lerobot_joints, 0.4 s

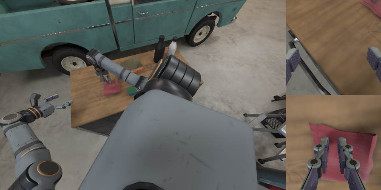R joints 20 22 88 22 -108 51, 511 -348 38, 0 -1 -100, -79 -61 0, 15. L joints 50 -12 33 50 -74 -87, 643 -96 85, 6 -84 -55, -100 -8 1, 106. Torso joints 921. Camera 84 -60 636, 19 -43 -88, -91 -42 0
{"right_j1.pos": 19.7, "right_j2.pos": 22.3, "right_j3.pos": 88.3, "right_j4.pos": 21.6, "right_j5.pos": -107.8, "right_j6.pos": 51.3, "right_grip.pos": 14, "left_j1.pos": 50.0, "left_j2.pos": -12.0, "left_j3.pos": 32.6, "left_j4.pos": 49.8, "left_j5.pos": -74.1, "left_j6.pos": -87.0, "left_grip.pos": 100, "t1.pos": 921.0}

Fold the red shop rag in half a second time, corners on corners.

{"right_j1.pos": 20.3, "right_j2.pos": 25.7, "right_j3.pos": 92.3, "right_j4.pos": 25.8, "right_j5.pos": -108.6, "right_j6.pos": 57.6, "right_grip.pos": 43, "left_j1.pos": 50.2, "left_j2.pos": -11.9, "left_j3.pos": 32.3, "left_j4.pos": 49.9, "left_j5.pos": -74.0, "left_j6.pos": -87.1, "left_grip.pos": 100, "t1.pos": 921.1}
